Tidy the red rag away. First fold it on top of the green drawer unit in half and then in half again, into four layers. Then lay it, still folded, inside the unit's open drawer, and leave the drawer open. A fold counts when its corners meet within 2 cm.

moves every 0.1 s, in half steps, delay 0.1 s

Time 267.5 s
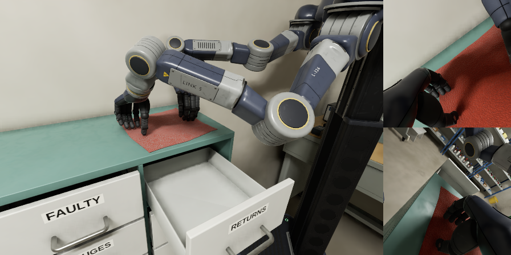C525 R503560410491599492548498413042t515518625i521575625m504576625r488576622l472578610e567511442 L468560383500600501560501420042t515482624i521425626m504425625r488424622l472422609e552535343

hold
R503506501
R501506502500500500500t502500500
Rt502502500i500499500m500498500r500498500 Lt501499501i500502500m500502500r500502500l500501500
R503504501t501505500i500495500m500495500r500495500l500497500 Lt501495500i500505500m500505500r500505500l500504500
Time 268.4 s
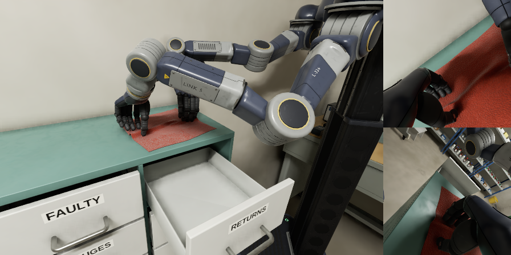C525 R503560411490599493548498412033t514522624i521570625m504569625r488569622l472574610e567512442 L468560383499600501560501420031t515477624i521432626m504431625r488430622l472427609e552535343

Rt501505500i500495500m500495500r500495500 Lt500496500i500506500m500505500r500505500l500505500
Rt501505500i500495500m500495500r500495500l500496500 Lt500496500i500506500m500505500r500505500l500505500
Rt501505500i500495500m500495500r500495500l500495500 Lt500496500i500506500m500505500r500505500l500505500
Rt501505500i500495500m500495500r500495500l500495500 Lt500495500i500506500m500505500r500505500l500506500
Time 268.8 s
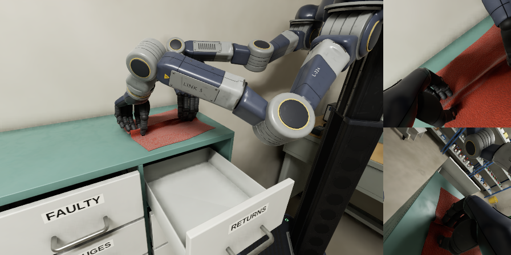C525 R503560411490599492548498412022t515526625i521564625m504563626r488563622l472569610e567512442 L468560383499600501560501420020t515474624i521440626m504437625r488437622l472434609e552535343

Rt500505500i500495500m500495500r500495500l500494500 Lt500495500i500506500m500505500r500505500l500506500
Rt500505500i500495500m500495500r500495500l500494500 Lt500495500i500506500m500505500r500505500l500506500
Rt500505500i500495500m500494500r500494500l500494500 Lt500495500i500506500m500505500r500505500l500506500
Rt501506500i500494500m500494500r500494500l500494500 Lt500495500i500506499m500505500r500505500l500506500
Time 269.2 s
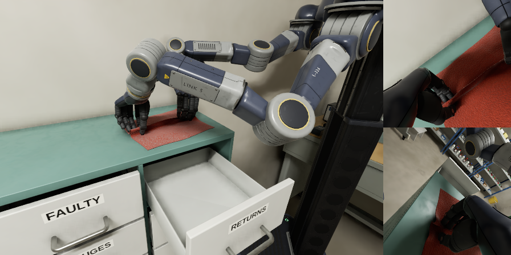C525 R503560410490599492548498412012t514531625i521559626m504557626r488557622l472562610e567512442 L468560383499600501560501420008t515468624i521447626m504443625r488443622l472441610e552535343

Rt501506500i500494500m500494500r500494500l500494500 Lt500495500i500507498m500505500r500505500l501506500
Rt500506500i500494500m500494500r500494500l501494500 Lt500495500m500505500r500505500l501506500
Rt500506499i500493499m500494499r500494500l501494500 Lt500495500m500505500r500505500l501506500
R503496503t500506500i500493499l500494499 L501494502t500494500m500505500r500505500
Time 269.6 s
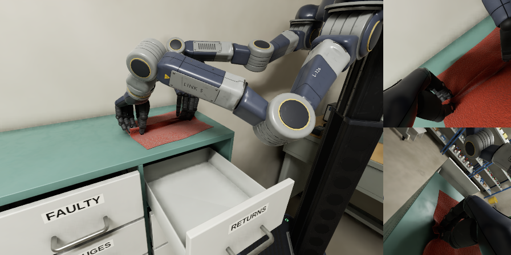C525 R503560410490599492548498413000t515537625i521553626m504551626r487550622l472555610e567512442 L468560383499600501560501420000t515464625i521450625m504449626r488449622l473448610e552535343

R503484503t500507499i500493498m500496499l500494499 L501482502t500495498i499502499m500501499r500505500
R503464503t500505499i500497499m500497499 L503466501t502481493i499510496m500505497
R505452502t502519493i499489496m501493497 L505452502t503468485i498518492m501509495
R507462502t504531485i498482492m501489494 L505460502t504463481i497521490m501510495
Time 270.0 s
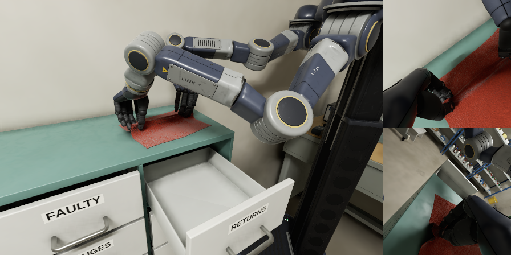C525 R502554410490599492548498413000t515538625i521552626m504550627r488547622l472549609e567509441 L468554383499600501560501420000t516462625i522450626m504452625r488453622l473451610e550533343

Rt505538480i497478490m502487493
hold
hold
R503498503
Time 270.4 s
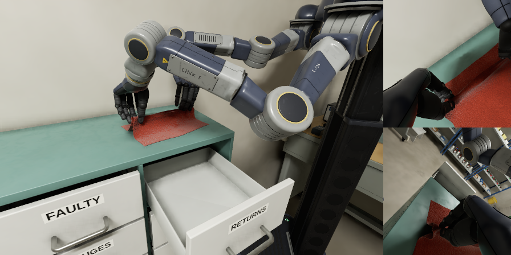C525 R503552410490599492548498413000t514539625i522551626m502547626r488547622l472549609e567508441 L468552383499600501560501420000t516461624i522450626m505451625r488453622l473451610e550532342

Rt506537481 L503498501
hold
R506498500m503490494 L506496498499500503500
R520486479493500509500i497478489 L517484478500500511500
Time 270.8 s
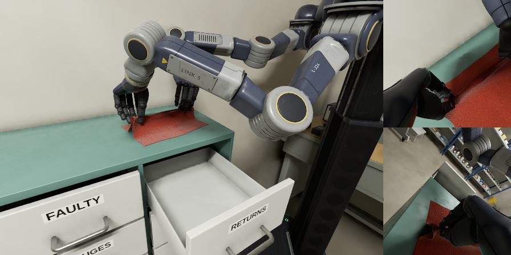C525 R503552410490599492548498413000t514539625i522551626m502547626r488547622l472549609e567508441 L468552383499600501560501420000t516461624i522450626m505451625r488453622l473451610e550532342

R538470453488502520500e558510435 L534470455500502522500
R549462438490504519500 L544460440500502522500
R550460434492504514500i497477489 L545456438499504515500
R545460438495504508500 L541458439499506509500
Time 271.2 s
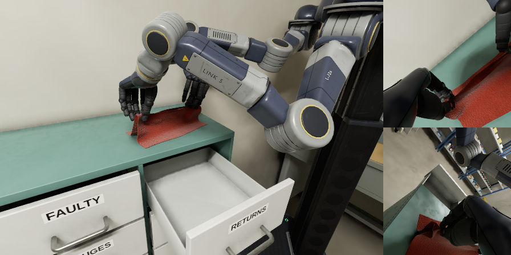C525 R510546399479597486547497412000t514540625i521552626m504549626r488547622l472549609e577510430 L474546373486599500559509419000t516461624i522450626m505451625r488453622l473451610e558536337

R541462439495504504500 L536462443498506507500e529490470
R541462439495506504500 L536460443498506507500
R543460439496506506500 L539458440498506507500
R547460437496504506500 L543458439498506507500t504465482
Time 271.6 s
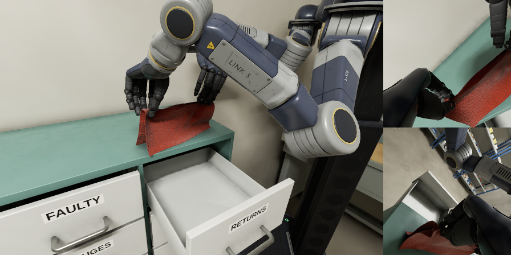C525 R519536384473595483543496410000t514540625i522552626m504549626r488547622l472549609e591508421 L483536359480598500554511417000t516461624i522450626m505451625r488453622l473451610e566534330

R545464440495504504500 L540462444498506507500
R529484463495504504500e528492485 L524482467500504504500
R507510495497504503500 L503508497500504504500
R490530523 L487530522498502501500
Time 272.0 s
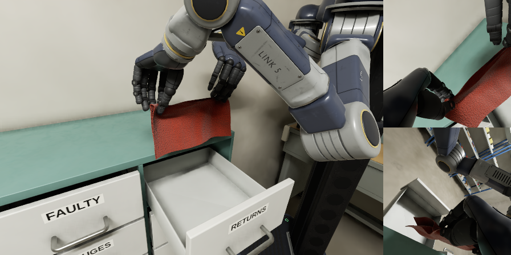C525 R525532375470594481541495409000t514540625i522552626m504549626r488547622l472549609e597507417 L488532351476597501551513415000t516461624i522450626m505451625r488453622l473451610e569534327

R477540541501502497500 L477540541499502496500
R473542547504502494500 L473540547499500492500
R475542546505500492500 L474540544500500489500
R477540545506500489500 L476538544500500489500
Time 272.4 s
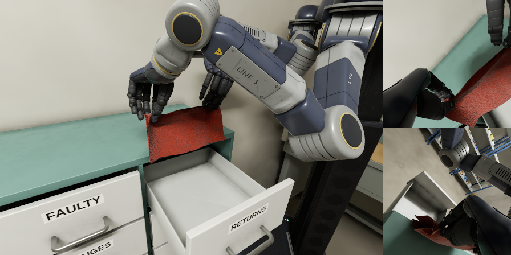C525 R520541382472595483540495408000t514540625i522552626m504549626r488547622l472549609e594511419 L483541359480598500551511415000t516461624i522450626m505451625r488453622l473451610e567536331

R477540545506500489500 L476538544499500487500e473494515
R477536545506500489500 L474534544499500487500
R477534545506500489500 L474532544500500489500
R477530545505500492500 L475530546501500491500
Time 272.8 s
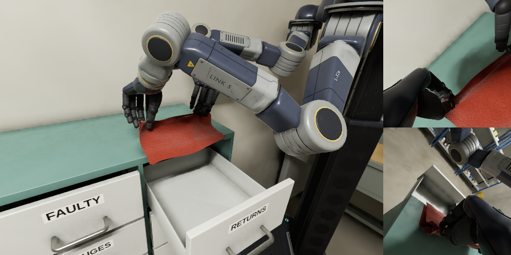C525 R514551393482598488540497408000t514540625i522552626m504549626r488547622l472549609e583513426 L476551369491600501552505414000t516461624i522450626m505451625r488453622l473451610e559535336

R477526545505500492500 L476526544499500492500
R477522545503500492500 L476520544500500494500
R477522545504500494500 L476520544500500494500
R481520539505500496500e470496529 L478518538500500494500
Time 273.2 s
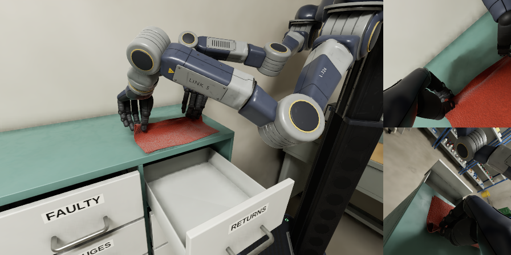C525 R508556401487599491540497408000t514540625i522552626m504549626r488547622l472549609e577514431 L471556378497600501552502414000t516461624i522449626m505451625r488453622l473451610e554534340

R484514532503500497500e473492525 L484514532
R493506520501500497500 L492506518499500498500
hold
L503498501
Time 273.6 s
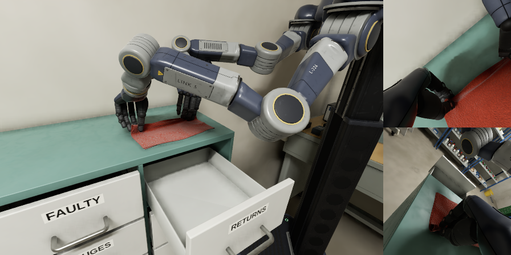C525 R505559407490599493540498408000t514540625i522552626m504549626r488547622l472549609e572513436 L468559383500600500552500414000t516461624i522449626m505451625r488453622l473451610e550533344

L504498499501500502500
hold
hold
hold
hold
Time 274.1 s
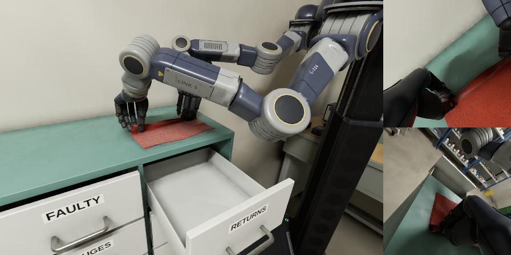C525 R505559407489599493540498408000t514540625i522552626m504549626r488547622l472549609e572513436 L468559383500600501552501415000t516461624i522449626m505451625r488453622l473451610e550533344

hold
L503496501
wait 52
Rt505533483i497480490m501490494r500501500l500501501 Lt503468484i496519491m499508495r500498500l499499500
Rt503517492i498492496m501500497r499508500l498507501 Lt501483492i498504498m499498498r500493500l500495500
Rt501496498i499509500m501511500r500515500l499515501 Lt499504499i499490500m499489500r499483500l498481501
Rt501486500i500514500m502517500r500515500l500518500 Lt499513500i499485500m500484500r500481500l500481500
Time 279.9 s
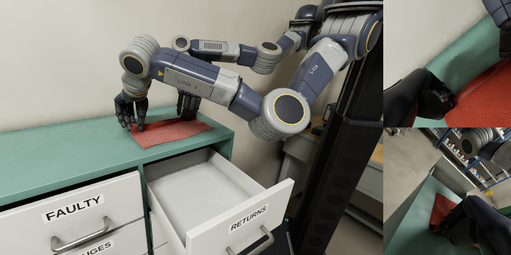C525 R505559407490599493540498408000t514541624i521553626m502549625r487549622l472551610e572513436 L468559383500600501552501414000t516461624i523449626m503452624r488451622l472449610e550533344

Rt501483501i500517500m501516500r501513500l501512500 Lt499517501i499483500m501485501
Ri500511499r500508500l501507499 Lt500513501i499489499m500489500
Rt500495500i500503499m500504500l501504499 Lt500504501i499496500m500495501
Li500501499r500499500
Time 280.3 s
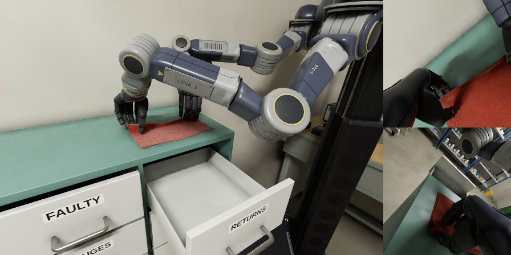C525 R505559407490599493540498408028t515525624i521569625m504568625r488567622l472568609e572513436 L468559383499600501552501414027t515475624i521431625m504433625r488433622l472431610e550533344

R501486504t500495500i500505500m500506500r500507500l500508500 L501486504t500505500i500495500m500494500r500493500l500493500
R500462506t500493500i500507500m500507500r500508500l500508500 L501460508500498500500t500507500i500493500m500492500r500492500l500492500
R510442509497504499500 L504446511500490500500i500493500
R531436507495508498500m500503500 L514454509500476500500
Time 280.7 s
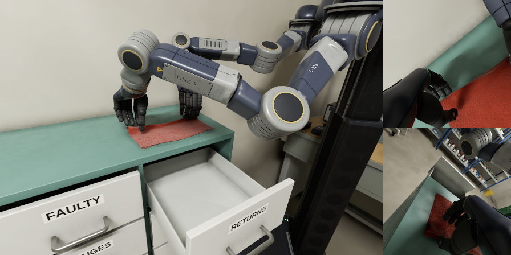C525 R505553408489599493539498408038t515521624i521573625m504573625r487574622l472576609e572510435 L467553384499600501553501415038t515479625i521427625m504426625r488426622l472424610e548531343

R558444499492514497500 L519470505500466500500e515506483
R581454493489518494500e566502444 L523482504500464500500
R595464491486522491500e577502443 L525490503500464500500
R600466492486522491500e581506449 L524494506500462500500
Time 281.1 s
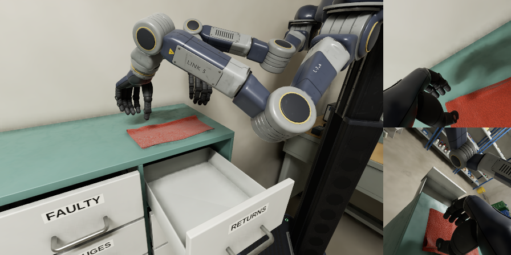C525 R518542407492599486528489405041t515519624i521575625m504575625r487575622l472577609e586511424 L471547385499600500572501431042t515481625i521425625m504425625r488425622l472423610e553533340

R600468492486522491500e583502455 L522496507500462500500
R597466491486524491500 L521498505500464500500
R597466491486524491500 L522498502500464500500
R599466490488522490500e594484470 L525498503500462500500
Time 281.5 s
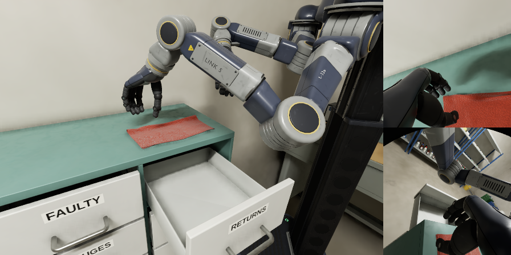C525 R539534404494597476510477403041t515519624i521575625m504575625r487575622l472577609e606511415 L475547386499600501589501454042t515481625i521425625m504425625r488425622l472423610e556537340

R599466490488522490500e598480477 L525498503500462500500
R599466490486522491500e602486487 L523498504500464500500
R579472493489518494500e585486493 L523498504499464498500
R540486499494508496500e542490497 L522500507499464498500
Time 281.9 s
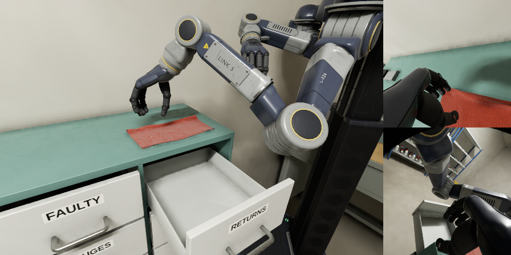C525 R560527402496594467492467406041t515519624i521575625m504575625r487575622l472577609e627507412 L480547386499600501598501481042t515481625i521425625m504424625r488425622l472423610e558540341

Re506498500 L521498505500464500500
L520500503500464500500
L520500503498462501500
R504500500 L523498504497462499500
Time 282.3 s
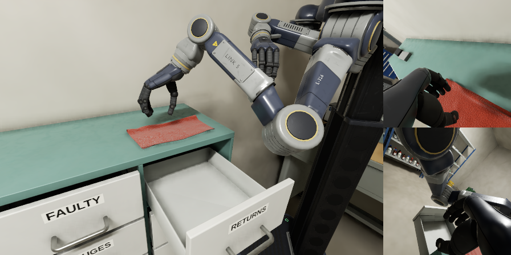C525 R563526402496594466489465407041t515519624i521575625m504575625r487575622l472577609e628507412 L484547386499600500600501509042t515481625i521425625m504424625r488425622l472423610e557541344

L525496503499464498500
L525496503500464500500
L523498504500464500500
L523500504500464500500
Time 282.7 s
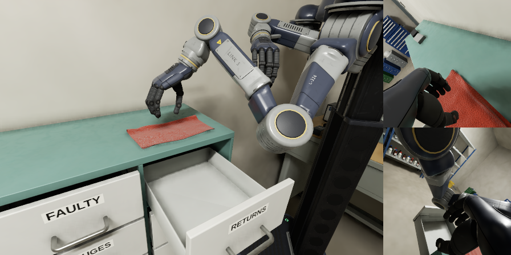C525 R563526401496594466490466407041t515519624i521575625m504575625r487575622l472577609e628507412 L489547387499600500593501537042t515481625i521425625m504424625r488425622l472423610e554542348

L519500504500470500500
L510498503e491494504
hold
L503498501499500498500
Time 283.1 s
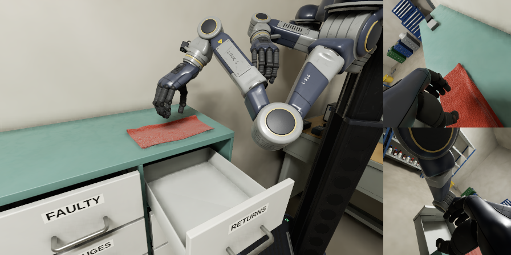C525 R563526402496594466489466407041t515519624i521575625m504575625r487575622l472577609e628507412 L492547387499600500585501552042t515481625i521425625m504424625r488425622l472423610e553542350

L503498501
hold
hold
hold
R505498502
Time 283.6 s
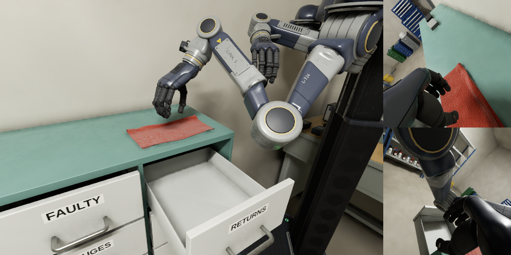C525 R563526401496594466490466407041t515519624i521575625m504575625r487575622l472577609e628507412 L492547387499600500585500552042t515481625i521425625m504424625r488425622l472423610e552541350

hold
R505498502
hold
hold
L503532507498498501500
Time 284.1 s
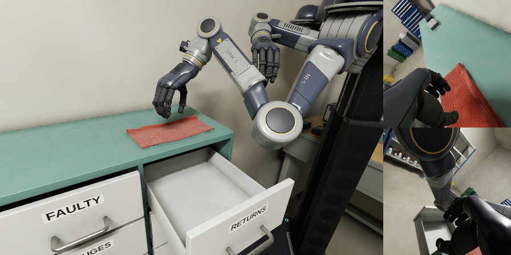C525 R563526402496594466490466407041t515519624i521575625m504575625r487575622l472577609e629507412 L492547387499600500585500552042t515481625i521425625m504424625r488425622l472423610e552541350

L501562513498496501500
L499558509
L500538504
L503524503
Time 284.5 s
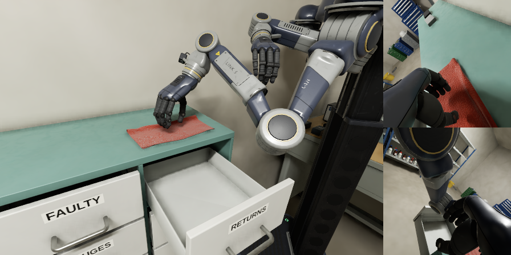C525 R563526402496594466490466407041t515519624i521575625m504575625r487575622l472577609e629507412 L491557388499600499585501553042t515481625i521425625m504424625r488425622l472423610e556547352

L503516503
L503508501
L503504501
hold
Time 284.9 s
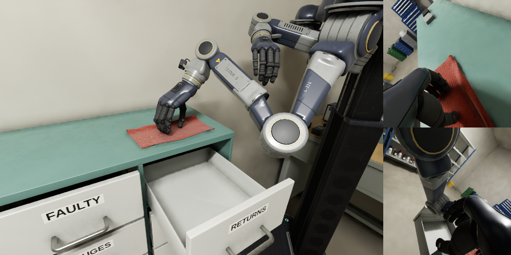C525 R564526402496594466490465407041t515519624i521575625m504575625r487575622l472577609e629507412 L491560389499600499585501553042t515481625i521425625m504424625r488425622l472423610e559548352

L503504501500500500500
Lt500495500i500504500m500504500r500505500l500503500
Lt500494500m500505500l500504500
Lt500494500i500504500r500505500
L503502501t501494500i500504500m500505500r500506500l500504500
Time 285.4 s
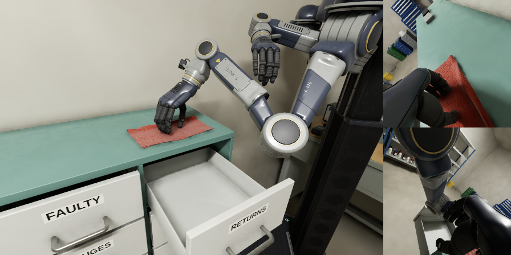C525 R563526402496594466490466407041t515519624i521575625m504575625r487575622l472577609e629507412 L491560389499600500585501553036t514478625i521428625m504428625r488429622l472426610e559549352

Lt501495500i500504500m500505500r500506500l500505500
Lt501495500i500504500m500505500r500506500
Lt500495500i500504500m500505500r500506500l500505500
Lt500495500i500504500m500505500r500506500l500506500
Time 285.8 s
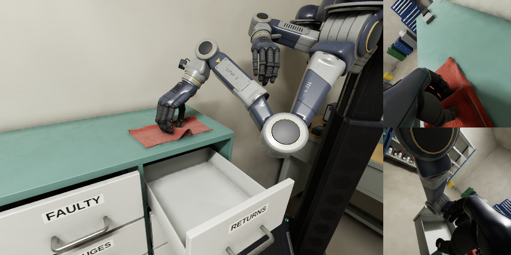C525 R563526402496594466490466407041t515519624i521575625m504575625r487575622l472577609e629507412 L491560389499600500585501553026t515474625i521432625m504434625r488436622l472431610e559549352

Lt500495500i500504500m500505500r500506500l500506500
Lt500495500i500504500m500505500r500506500l501506500
Lt501494500i500504500m500505500r500506500l501506500
Lt501494500i500504500m500505500r500506500l500506500
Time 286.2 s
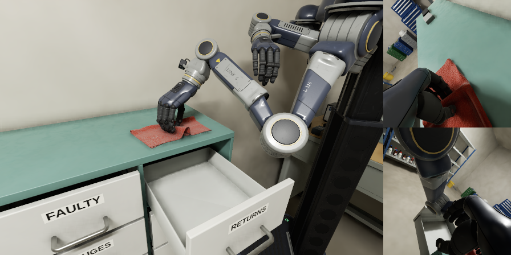C525 R563526402496594466490466407041t515519624i521575625m504575625r487575622l472577609e629507412 L491560389499600500585501553015t514468625i521437625m504439625r488443622l472438610e559549352

Lt501494500i500504500m500505500r500506500l500506500
Lt500494500i500504500m500505500r500506500l500506500
Lt500494500i500504500m500505500r500506499l500506500
Lt500494500i500504500m500505500l500506499
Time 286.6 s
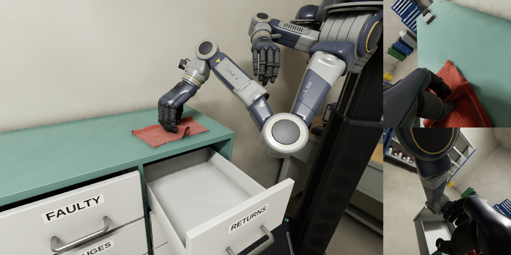C525 R563526402496594466490466407041t515519624i521575625m504575625r487575622l472577609e629507412 L491560389499600500585501553005t515463625i521442625m504444625r487449622l472444610e559549352

Lt500492499i500505500m500506500l500505499
Lt500495499i500505500m500506499
Lt500497499i500506500m500502499
Li500507499
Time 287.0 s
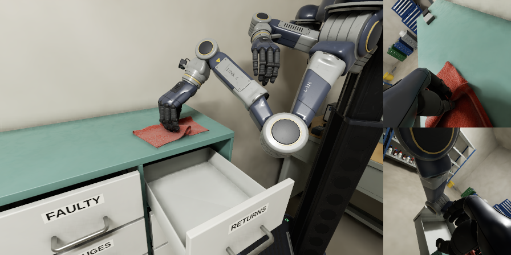C525 R563526402496594466490465407041t515519624i521575625m504575625r487575622l472577609e629507412 L491560389499600499585501553000t515461626i521444626m503448626r487453621l472451609e559548352

Li500508498
Lt502482494i500509497m501506498
Lt503469487i499515493m501510496
Lt505459479i498520490m501512494
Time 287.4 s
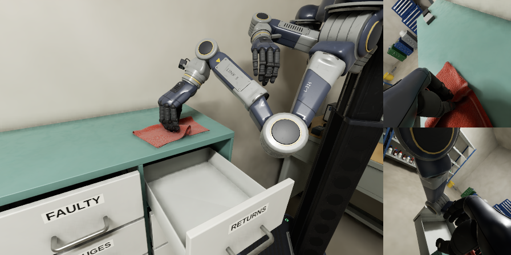C525 R563526402496594466490466407041t515519624i521575625m504575625r487575622l472577609e629507412 L491560389499600499584501553000t515462626i521448626m503448626r487453621l472451609e559548352

Lm501512494
hold
L503504501
Li498522490
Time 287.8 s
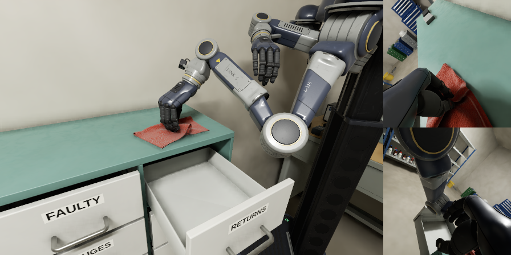C525 R563526402496594466490466407041t515519624i521575625m504575625r487575622l472577609e629507412 L491560389499600499585501553000t515460625i522447626m501450626r487453621l472451609e559549352

hold
hold
Lt505461480
hold
hold
hold
Lt505461480
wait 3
L503502501
L503492501
L503478503e485486495
L503462503e476476494
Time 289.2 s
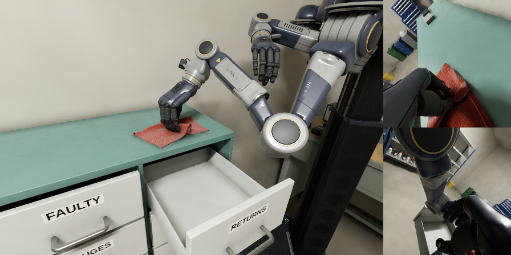C525 R563526402496594466490466407041t515519624i521575625m504575625r487575622l472577609e628507412 L491559389499600499585501553000t515459625i523446627m501450626r487453621l472451609e557547351

L503454503
L503468503
L503488501
hold
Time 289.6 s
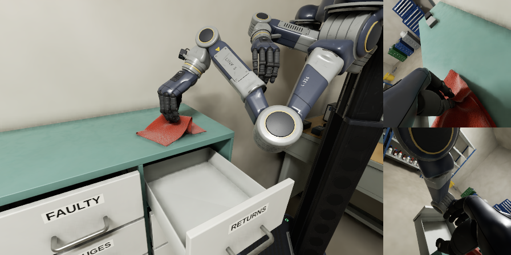C525 R563526402496594466490465407041t515519624i521575625m504575625r487575622l472577609e629507412 L491552389499600499585501553000t515459625i523446627m501450626r487453621l472451609e554544351

hold
L503498501
hold
hold
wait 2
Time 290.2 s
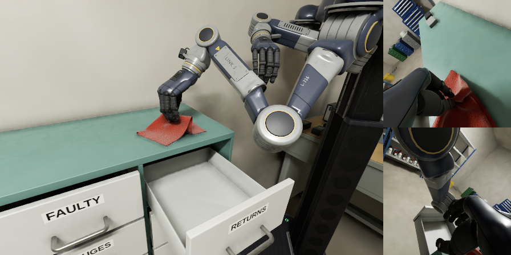C525 R563526402496594466490466407041t515519624i521575625m504575625r487575622l472577609e629507412 L491552389499600499585501553000t515459625i523446627m501450626r487453621l472451609e554544351

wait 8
L505494502501500502500
L510474505501500515500
L518450508502500527500
L523432510502502527500
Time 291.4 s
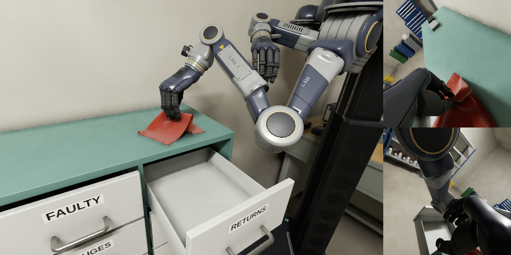C525 R563526402496594466490466407041t515519624i521575625m504575625r487575622l472577609e629507412 L492547389489599500584509553000t515459625i523446627m501450626r487453621l472451609e555544351

L521422511499502520500e472454477
L505434502499502515500e472444466
L488460492500502511500e491468476
L471500481e511498485
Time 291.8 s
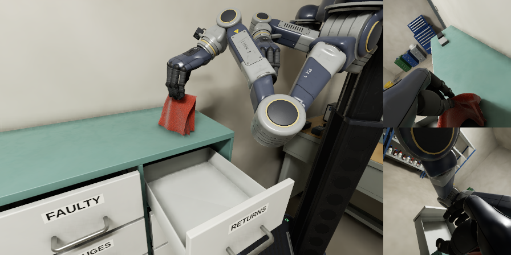C525 R563526402496594466490465407041t515519624i521575625m504575625r487575622l472577609e629507412 L493533390476597501583520552000t515459625i523446627m501450626r487453621l472451609e551536346

L460530475500500500500e521514488
L458542473500500496500e520514490
L456542476501500491500
L456540476499500487500
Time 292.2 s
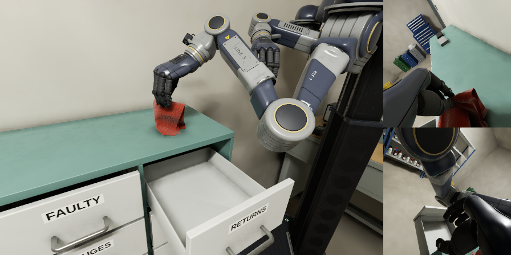C525 R563526401496594466490466407041t515519624i521575625m504575625r487575622l472577609e629507412 L483542384480598501584517552000t515459625i523446627m501450626r487453621l472451609e554539344

L456540476499500485500t504462480
L456538474501500485500
L455534472502500484500
L456530474502500484500
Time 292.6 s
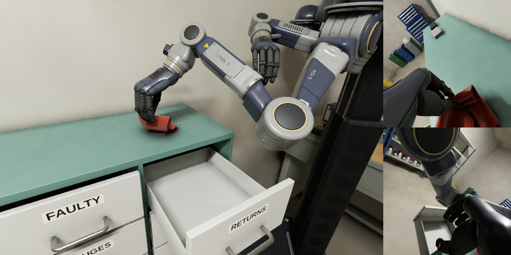C525 R563526402496594466490466407041t515519624i521575625m504575625r487575622l472577609e629507412 L473550378493600501585506552000t515459625i523446627m501450626r487453621l472451609e552537344

L456526476504500483500
L456522474506500483500
L456522474507500480500e471466507
L461518476506500483500
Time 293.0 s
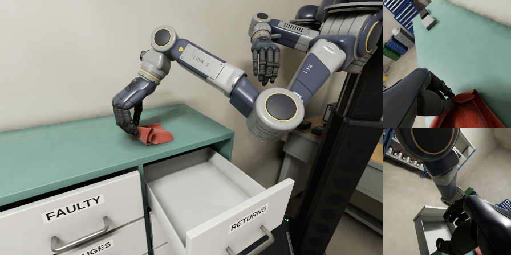C525 R563526402496594466490466407041t515519624i521575625m504575625r487575622l472577609e629507412 L465556372505600505585493552000t515459625i523446627m501450626r487453621l472451609e548534346

L469512482506500487500
L484506491
L497500499502500499500
L504498500500500500500
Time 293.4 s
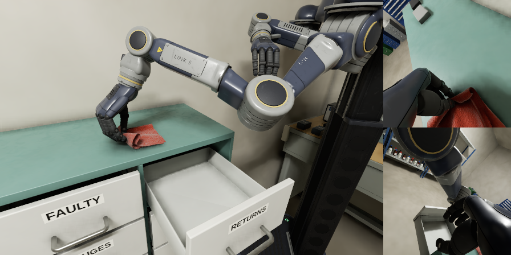C525 R563526402496594466490466407041t515519624i521575625m504575625r487575622l472577609e629507412 L459559369514599509584483551000t515459625i523446627m501450626r487453621l472451609e543528348

L504498500
hold
hold
L520470514495500508500
L539440524491500516500
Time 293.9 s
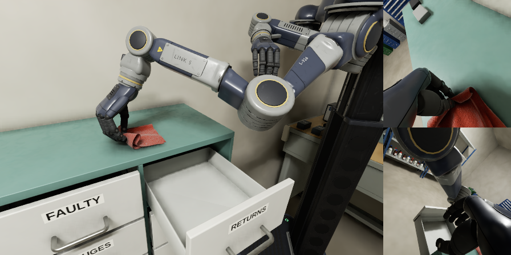C525 R563526402496594466490466407041t515519624i521575625m504575625r487575622l472577609e629507412 L459558369513599508584484552000t515459625i523446627m501450626r487453621l472451609e544529347

L549430526489500517500
L550432530489500517500
L553438531492500518500e508498488
L556446534496500519500e510500488
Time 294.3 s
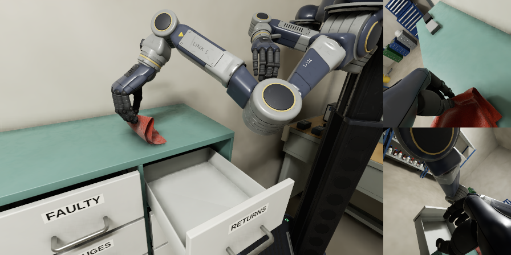C525 R564526402496594466490465407041t515519624i521575625m504575625r487575622l472577609e629507412 L469543375499600501585500552000t515459625i523445627m501450626r487453621l472451609e546529344

L560452535498500518500
L565454535500500517500
L566454537501500519500
L560456535500500517500
